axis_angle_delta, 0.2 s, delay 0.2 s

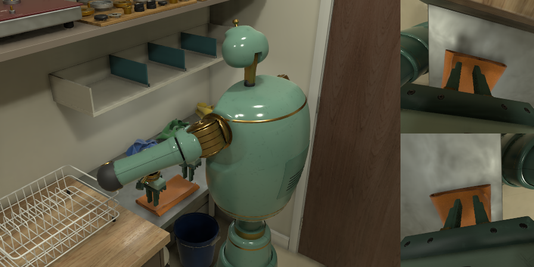R 333 -15 910, 3 0 -100, -100 0 -3, 23. L 340 200 907, 3 -1 -100, 100 0 3, 24. Base. Camera -610 1098 1919, 54 -69 -48, -79 -61 -1

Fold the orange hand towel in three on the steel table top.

right position: -1.1 0.1 -2.0; rotation: 0.34 0.94 0.01 1.5
left position: -0.5 0.0 -1.9; rotation: 0.16 0.99 -0.02 2.0
base: 0.0 0.0 0.0
